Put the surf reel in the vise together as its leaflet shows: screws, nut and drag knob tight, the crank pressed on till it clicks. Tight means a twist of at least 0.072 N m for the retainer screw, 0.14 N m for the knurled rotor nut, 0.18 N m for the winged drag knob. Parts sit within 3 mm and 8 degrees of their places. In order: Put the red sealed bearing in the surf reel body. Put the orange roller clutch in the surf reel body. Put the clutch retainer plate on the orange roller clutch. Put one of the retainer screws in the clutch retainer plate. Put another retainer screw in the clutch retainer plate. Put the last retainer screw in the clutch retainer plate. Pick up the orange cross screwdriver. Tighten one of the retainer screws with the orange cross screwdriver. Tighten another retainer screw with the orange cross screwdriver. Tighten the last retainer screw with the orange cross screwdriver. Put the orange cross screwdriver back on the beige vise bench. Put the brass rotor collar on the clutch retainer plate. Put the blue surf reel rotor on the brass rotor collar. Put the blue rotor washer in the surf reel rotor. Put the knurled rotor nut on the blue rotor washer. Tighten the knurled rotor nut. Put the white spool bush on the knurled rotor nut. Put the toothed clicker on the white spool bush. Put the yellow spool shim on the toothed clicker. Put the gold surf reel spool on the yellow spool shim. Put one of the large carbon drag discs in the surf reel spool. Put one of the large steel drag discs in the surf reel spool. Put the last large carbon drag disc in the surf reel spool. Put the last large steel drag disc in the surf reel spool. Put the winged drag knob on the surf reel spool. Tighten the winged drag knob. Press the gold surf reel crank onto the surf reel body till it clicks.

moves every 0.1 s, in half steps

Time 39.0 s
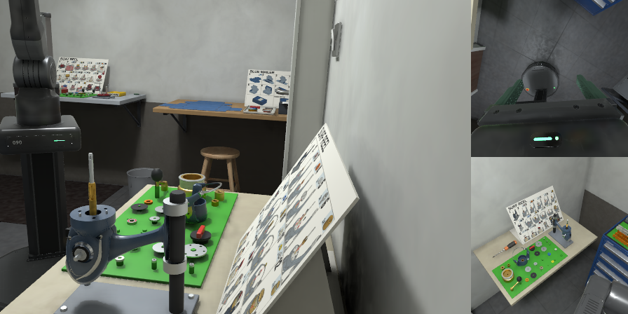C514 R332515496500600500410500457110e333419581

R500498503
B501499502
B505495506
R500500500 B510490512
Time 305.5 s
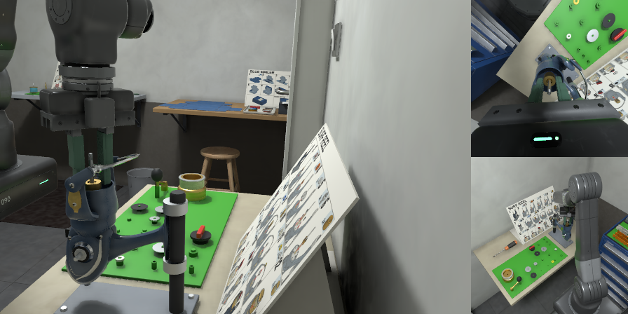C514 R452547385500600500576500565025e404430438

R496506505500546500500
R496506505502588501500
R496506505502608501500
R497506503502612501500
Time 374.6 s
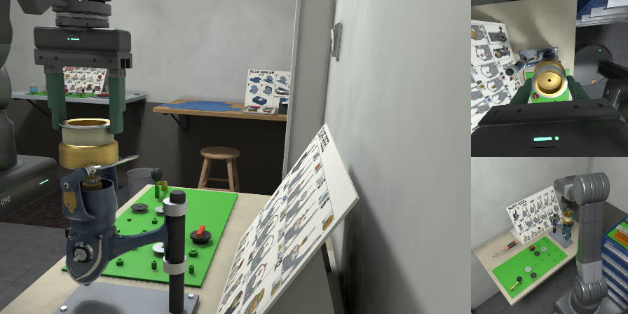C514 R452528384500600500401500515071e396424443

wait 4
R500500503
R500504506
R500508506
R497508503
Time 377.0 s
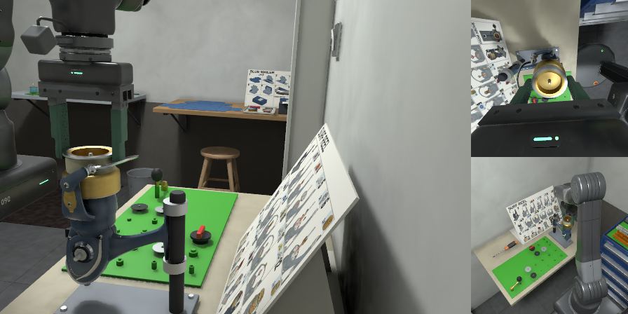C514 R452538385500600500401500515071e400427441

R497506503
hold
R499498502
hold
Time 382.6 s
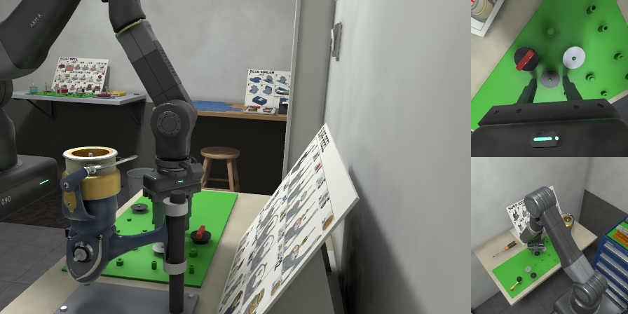C514 R472592442500600500425500434053e438449461

R498506499
R497502500
hold
R497498500498500499482
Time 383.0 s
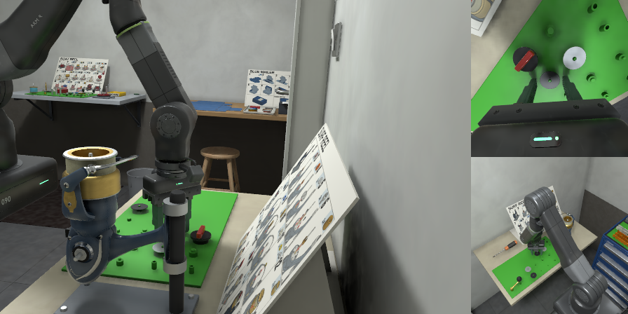C514 R472593442500600500425500434053e439450461

hold
hold
R500500500
hold
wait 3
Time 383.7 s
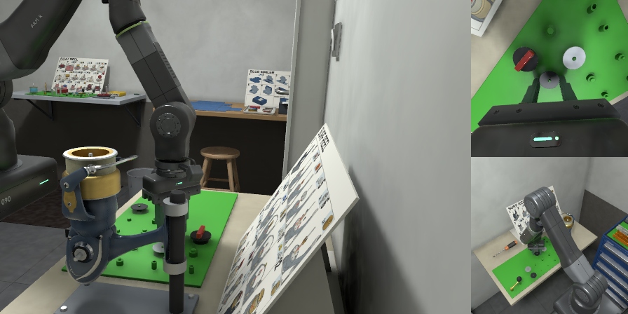C514 R472593442500600499425500434040e439450461

R498482499
R498460496
R490432481
R481412463500502500500
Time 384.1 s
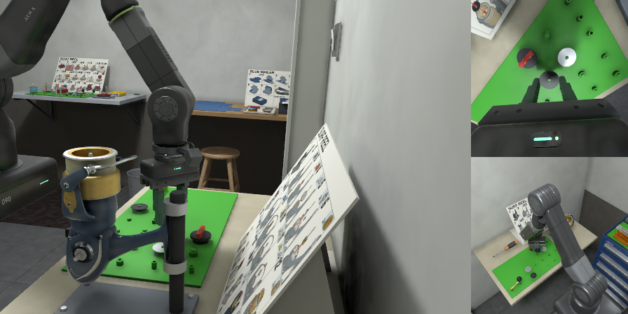C514 R472585440500600499425500434040e433444461

R478400449500506500500
R476398442502506501500
R474398435500506503500
R472398434499506502500
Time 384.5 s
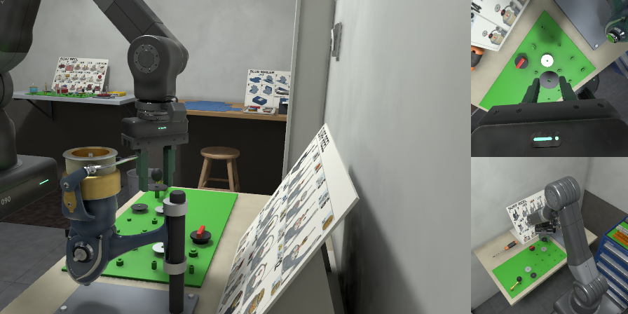C514 R466560426500600500422500437040e416432456

R471400433500506500500
R469402432500506500500
R473402430499506502500
R474404425499506502500
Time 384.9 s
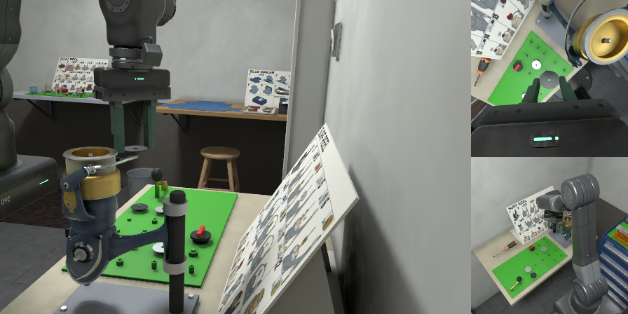C514 R460538410500600500419500441040e401424453

R472414416499508502500
R469430407499508502500
R470464406500508500500
R471502414500508500500
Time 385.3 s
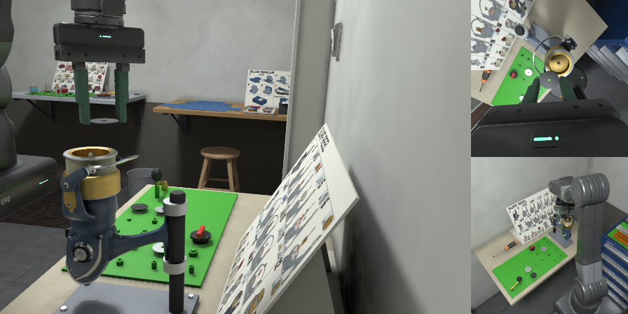C514 R453527390500600500416500446040e395423448

R480532443499506502500
R489542472
R495534493
R497520503
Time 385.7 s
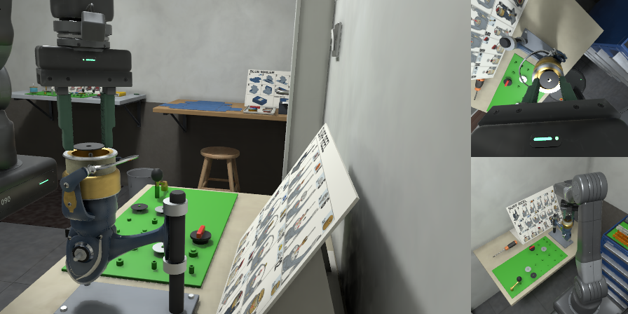C514 R451534384499600500415499447040e398426442

R499508504
hold
R500500503
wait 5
R497498503
hold
hold
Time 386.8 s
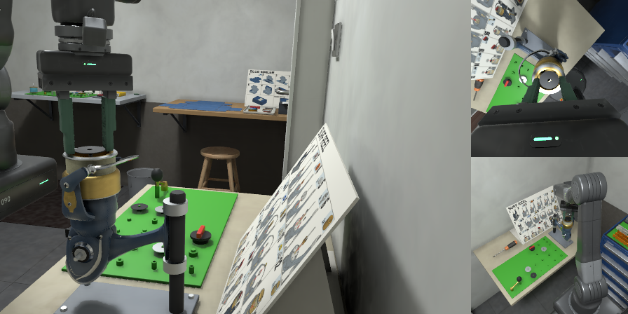C514 R452535385499600499415499447040e399426442

hold
hold
hold
hold
R499498504
R499500507
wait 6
R499498502500500500514
R499498502500500500507
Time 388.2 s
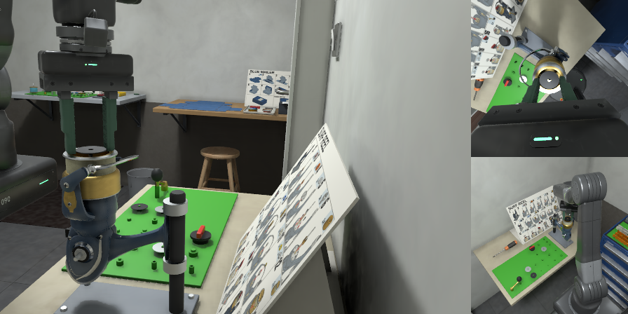C514 R452535385499600500415499447040e399426442

hold
hold
hold
hold
